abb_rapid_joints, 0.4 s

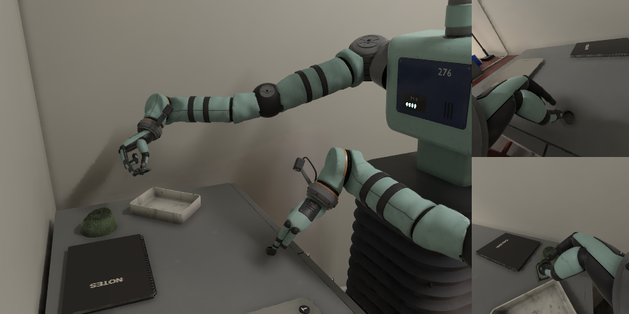R joints 73 17 67 32 164 90 133, 705 -274 118, -2 70 -71, 100 0 -2, 0, tips 14 31 104, 15 47 105, 5 38 52. L joints 48 24 -64 109 42 -122 170, 473 18 36, 35 -36 -86, -73 -69 -1, 6, tips 13 -26 105, 13 -52 105, 5 -37 62. Torso joints 243. Camera 800 597 460, -35 -87 -34, -93 38 0
T_ROB_R: MoveAbsJ [72.8,17.4,67.2,31.8,163.7,89.7,132.6], vmax, fine, tool0;
T_ROB_R: g_MoveTo 0.0;
T_ROB_R: Set_thumb [13.6,31.3,103.5];
T_ROB_R: Set_index [14.5,46.5,104.7];
T_ROB_R: Set_middle [5.5,38.0,52.4];
T_ROB_L: MoveAbsJ [48.2,23.7,-63.7,109.3,41.8,-122.1,170.1], vmax, fine, tool0;
T_ROB_L: g_MoveTo 5.9;
T_ROB_L: Set_thumb [13.0,-25.8,104.8];
T_ROB_L: Set_index [13.0,-51.9,105.2];
T_ROB_L: Set_middle [5.1,-36.7,62.4];
Set_torso [242.7];

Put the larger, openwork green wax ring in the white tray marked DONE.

T_ROB_R: MoveAbsJ [70.8,13.9,65.2,39.4,161.9,92.6,132.0], vmax, fine, tool0;
T_ROB_R: Set_thumb [12.6,33.3,104.5];
T_ROB_R: Set_index [13.5,44.5,105.7];
T_ROB_R: Set_middle [5.5,37.1,62.4];
T_ROB_L: g_MoveTo 5.7;
T_ROB_L: Set_thumb [13.1,-25.4,104.5];
T_ROB_L: Set_index [12.7,-52.6,105.1];
T_ROB_L: Set_middle [5.0,-35.9,62.4];
